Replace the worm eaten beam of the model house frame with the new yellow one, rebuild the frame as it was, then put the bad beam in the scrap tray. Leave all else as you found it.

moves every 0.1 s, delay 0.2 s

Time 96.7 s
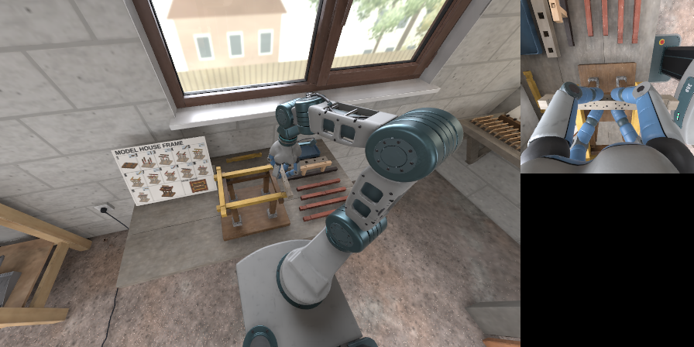C552 R523637358500600500441500419026t500478656i522500656m500523656r477500657e559550300 E486552

R532499499500517500500
R531499499500517499500m501490496
R531500498500517499500m501490496r512501495
R532500499500517500500i490501496m501490496r512501495
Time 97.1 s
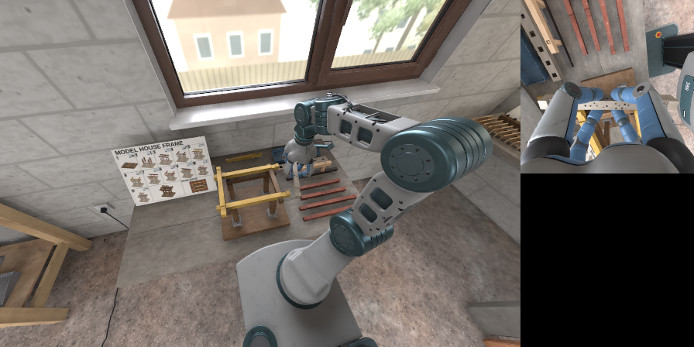C552 R536637358500600500423500436027t500478656i522500656m500523657r477500657e563550294 E486552

R533500500500517500500i490501496m502490496r512501495
R533500499500517500500i490501496m502490496r512501495
R532500498500516499500i490501496m502490496r512501495
R532499499500516499500i490501496m502490496r512501495
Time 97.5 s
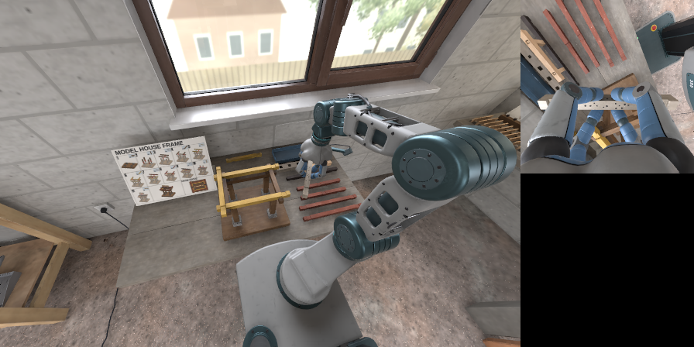C552 R550637357500600500409500458027t500478656i522500656m500523657r477500657e566550290 E486552

R532499501499517500500i491501496m502490496r512501495
R532499502500517500500i490501496m502490496r512501495
R531500500500517499500i490501496m502490496r512501495
R530501497500517499500i490501496m502490496r512501495
